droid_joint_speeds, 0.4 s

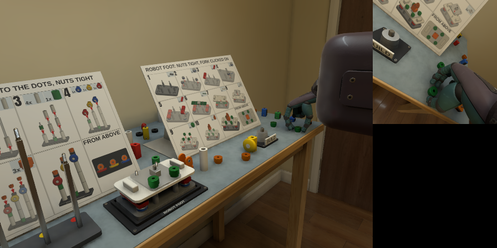R joints 94 91 54 73 -44 25 -52, 411 -452 16, 0 0 -100, 100 0 0, 29, tips 15 25 125, 24 69 126, 6 69 125, -10 40 66, -21 39 60. Torso joints 867. Base. Camera 54 396 329, 71 -63 -31, -68 -73 -6

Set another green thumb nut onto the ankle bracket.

[0.01, 0.00, 0.00, 0.01, 0.00, 0.00, 0.00, 0.83, 0.002, 0.016, -0.002, -0.002, -0.017, -0.002, 0.000, -0.014, -0.002, 0.000, 0.000, 0.000, 0.000, 0.000, 0.000, 0.000, 0.000, 0.000, 0.000]
